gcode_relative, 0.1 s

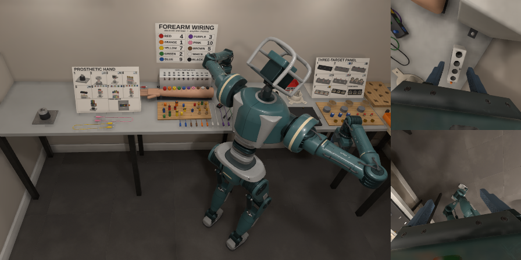R 290 -343 1023, 0 0 -100, -71 -70 0, 110. L 469 591 891, 0 0 -100, 49 87 0, 54. Base. Camera -983 -497 2120, 52 48 -71, 72 -69 6

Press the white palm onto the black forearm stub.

T2 G91 G1 X0.0 Y0.0 Z-1.5 A0.0 B0.0 C0.5 S53.9
